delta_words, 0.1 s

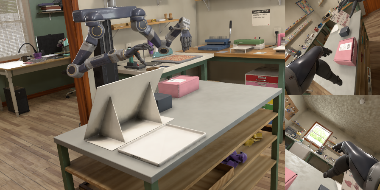R 12 263 1795, 76 50 -41, 44 -86 -24, 90, tips 15 -5 124, 21 100 126, 4 99 126, -12 100 122, -28 99 105. L 269 283 2115, -2 98 -21, 11 21 97, 96, tips 15 12 123, 21 -106 124, 4 -106 125, -13 -107 122, -28 -104 102. Base. Camera 1385, -2 27 96, 100 9 0

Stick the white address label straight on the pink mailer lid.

done
